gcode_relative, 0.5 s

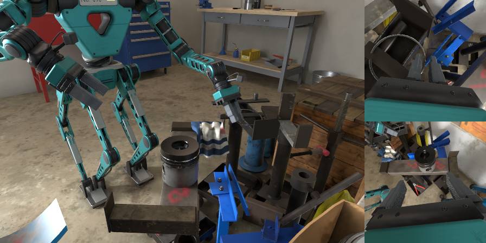R 525 -212 768, 40 62 -67, 84 -54 0, 94. L 614 277 585, 60 0 -80, -6 -100 -4, 20. Camera 1138 -429 1000, -69 57 -45, 64 77 0

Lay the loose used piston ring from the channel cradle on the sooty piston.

T2 G91 G1 X0.3 Y0.3 Z0.4 A0.0 B0.0 C0.0 S0.3
